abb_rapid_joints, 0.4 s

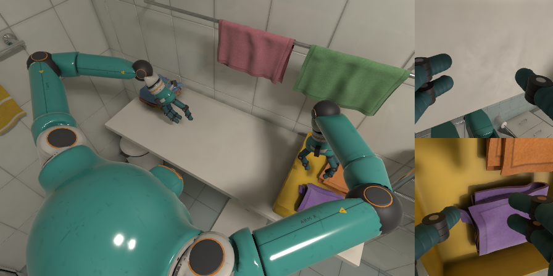R joints 99 64 -86 82 -88 95 -54, 529 -335 951, -10 -27 -96, 5 -96 26, 44, tips 0 -31 145, 12 31 146, -12 30 146. L joints 86 87 -75 119 -67 48 -41, 439 181 976, 15 -54 -83, 5 -83 56, 59, tips 0 39 145, 12 -38 147, -12 -37 147. Torso joints 463. Base. Camera -11 -280 1667, 48 37 -79, 58 -81 -2
T_ROB_R: MoveAbsJ [99.2,64.1,-86.4,81.8,-87.9,94.5,-54.3], vmax, fine, tool0;
T_ROB_R: g_MoveTo 44.4;
T_ROB_R: Set_thumb [0.0,-31.1,144.6];
T_ROB_R: Set_index [11.5,30.8,145.9];
T_ROB_R: Set_middle [-11.5,30.2,146.2];
T_ROB_L: MoveAbsJ [85.9,87.5,-74.6,119.4,-67.4,48.4,-41.4], vmax, fine, tool0;
T_ROB_L: g_MoveTo 59.4;
T_ROB_L: Set_thumb [0.0,38.9,145.4];
T_ROB_L: Set_index [11.5,-37.7,146.5];
T_ROB_L: Set_middle [-11.5,-37.4,146.5];
Set_torso [463.1];
Set_base [0.0,0.0,0.0];

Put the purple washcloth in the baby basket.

T_ROB_R: MoveAbsJ [98.0,70.3,-81.1,89.0,-83.8,87.5,-53.4], vmax, fine, tool0;
T_ROB_R: g_MoveTo 43.5;
T_ROB_R: Set_thumb [0.0,-30.1,145.0];
T_ROB_R: Set_index [11.5,29.7,146.3];
T_ROB_R: Set_middle [-11.5,28.5,146.3];
T_ROB_L: g_MoveTo 60.0;
T_ROB_L: Set_thumb [0.0,38.7,145.4];
T_ROB_L: Set_index [11.5,-37.5,146.6];
T_ROB_L: Set_middle [-11.5,-37.8,146.6];
Set_base [-0.1,0.1,0.0];
